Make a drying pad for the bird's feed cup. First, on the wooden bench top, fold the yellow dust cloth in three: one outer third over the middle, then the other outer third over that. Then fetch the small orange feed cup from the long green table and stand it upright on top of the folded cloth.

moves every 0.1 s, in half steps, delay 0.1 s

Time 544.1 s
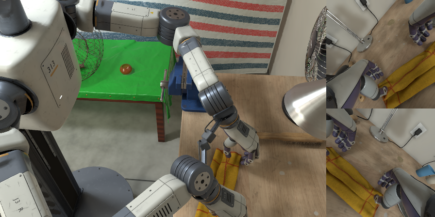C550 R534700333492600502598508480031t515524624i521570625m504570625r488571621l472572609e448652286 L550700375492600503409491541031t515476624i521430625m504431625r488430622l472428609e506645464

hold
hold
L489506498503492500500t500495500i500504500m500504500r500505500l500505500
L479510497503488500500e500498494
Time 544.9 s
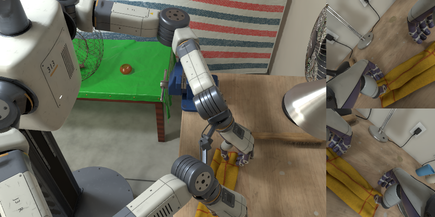C550 R534700333492600502597508479031t515524624i521570625m504570625r488571621l472572609e448652286 L547702375492600504407491535018t515470624i521436625m504437625r488437622l472436609e506645463

L501514498t500496500i500504500m500504500r500505500l500505500
L500510500t499496500i500504500m500504500
L500506500t499496500i500504500m500504500
Lt500497499i500502500m500501500r500503500l501503500
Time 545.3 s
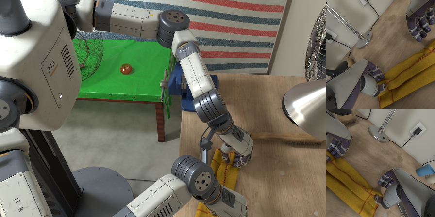C550 R535700333492600502597508479031t515524624i521570625m504570625r488571621l472572609e448652286 L547705375492600504407491535009t515465624i521441625m504442625r488443622l472441609e505647463

Lt501489496i500506498m500503499r500504500l500504500
Lt502482493i500510496m500505498r500504500l500504500
Lt502483493i500509496
hold
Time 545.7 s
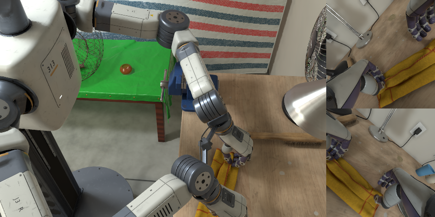C550 R535700333492600502597508479031t515524624i521570625m504570625r488571621l472572609e448652286 L547705375492600504407491535000t516458622i521445624m504445624r488447622l472445609e505647463

Lt502487495
Lt501488495i499509497
Lt501489496i499509497
Lt501491497i499508498r500501500l500501500
Lt501493498i499507498
Lt501495498i499506498m500501500r500501500
L500502500t501498499i500505498r500501500
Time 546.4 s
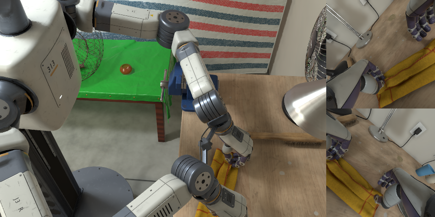C550 R535700333492600502597508479031t515524624i521570625m504570625r488571621l472572609e448652286 L547705375492600504407491535000t515456622i521444625m504446624r488449622l472447609e505647463

L497510500499500502500t501500500i500504499m500500501l500501500
L496516502t500501501i500503500
L499518502t500502501
L499518502i500502499r500501500
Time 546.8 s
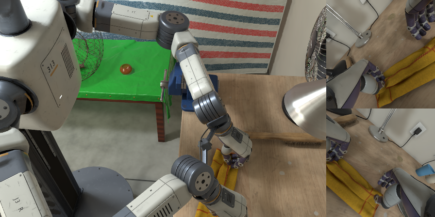C550 R535700333492600502597508479031t515524624i521570625m504570625r488571621l472572609e448652286 L546707375492600503407491535000t515458623i521445626m504446625r488449622l472448609e505648463

L497518500l501501500
R502502501 Lt500501501
L499516502i500501500
hold
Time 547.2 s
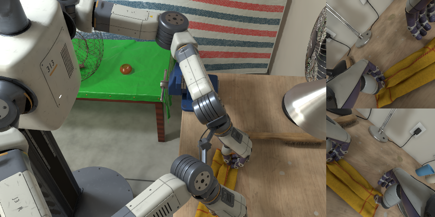C550 R534700333492600502597508479031t515524624i521570625m504570625r488571621l472572609e448652286 L546707375492600502407492535000t515459623i521446625m504447624r488450622l473449609e505648463

hold
Lr500501500
Lt500502500
L500512500505502510500
L503510500509502521500
L501508498509502521500
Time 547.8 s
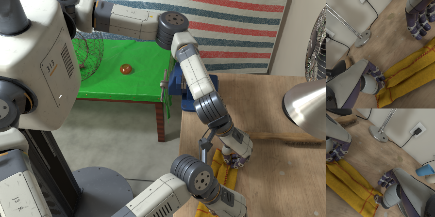C550 R534700333492600502597508479031t515524624i521570625m504570625r488571621l472572609e448652286 L547707375487599505408486536000t515460624i521447625m504447624r488451622l473449609e505648461

hold
hold
hold
L499506502503500503500
